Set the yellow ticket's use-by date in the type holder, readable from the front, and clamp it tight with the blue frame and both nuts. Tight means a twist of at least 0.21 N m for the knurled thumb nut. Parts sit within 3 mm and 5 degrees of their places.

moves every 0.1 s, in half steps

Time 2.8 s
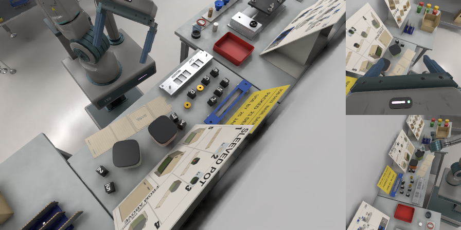C566 R470589328468567433406488533110e405542394

hold
R503500501500498500500
R510500501500496500500
R530502503499490498500
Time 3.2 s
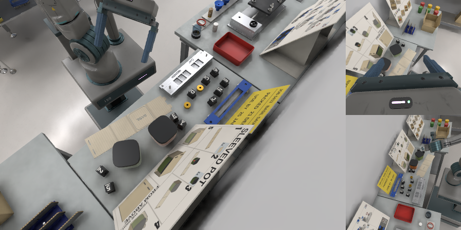C566 R471589328469567432406488531110e405542394

R554504505496480498500
R580514508496470498500
R603528513495460496500
R618542514495456496500
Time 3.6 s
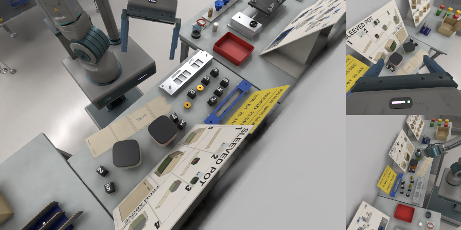C566 R490593330488565425401491508110e410541391

R622554513494454494486
R622560513496454493500
R622562513498452492486
R622562513498452492500
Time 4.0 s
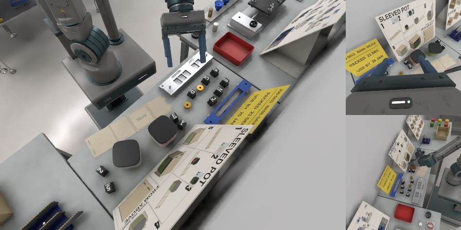C566 R516606333517562424403495475084e422540387

R622564513498454492487
R615562513498456492500
R603562513499458494488
R578562510500468496500
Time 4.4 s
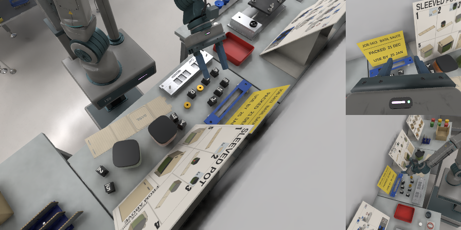C566 R539620336541560432415498447059e436541382

R550562505500480496488
R524562502500490496500
R509560499501496497490
R503562498
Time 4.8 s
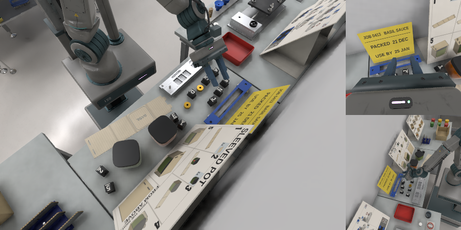C566 R544633336547560435419500442037e446543379

R499562498
R500562500
R500560500
R500558500
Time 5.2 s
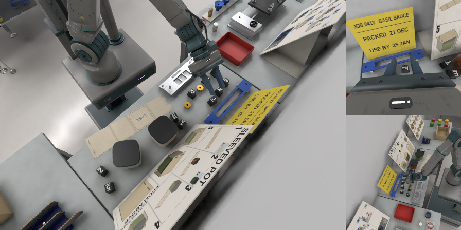C566 R544646336547560435419500442037e456546376

R500554500
R500540500
R500524500
R499508498
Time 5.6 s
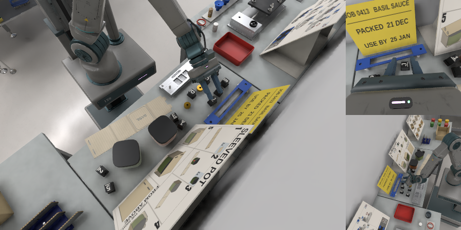C566 R544654336547560435419500442037e462549374

R499502498
hold
hold
R501508497
R501516497
